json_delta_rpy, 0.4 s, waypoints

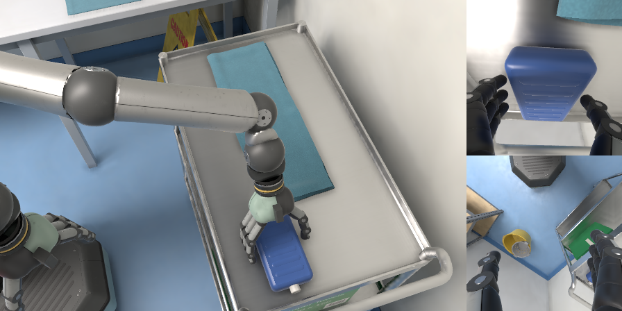R 484 31 1114, 0 0 -100, 0 100 0, 126, tips 0 -75 145, 23 74 147, 0 74 147, -23 74 147. L 766 322 884, 33 -31 -89, 71 70 2, 107, tips 0 64 145, 23 -62 147, 0 -61 147, -23 -62 147. Camera 844 -19 1812, -24 45 -86, 89 46 -1

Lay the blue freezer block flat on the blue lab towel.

{"right": {"position": {"x": 0.2, "y": -0.1, "z": -0.1}, "rotation": {"roll": 0.1, "pitch": -0.1, "yaw": 0.0}}, "left": {"grip": 0.65, "thumb": {"thumb_x": 0.0, "thumb_y": -10.2, "thumb_z": 0.1}, "index": {"index_x": 0.0, "index_y": 17.9, "index_z": -0.1}, "middle": {"middle_x": 0.0, "middle_y": 17.4, "middle_z": -0.1}, "ring": {"ring_x": 0.0, "ring_y": 16.9, "ring_z": -0.1}}}
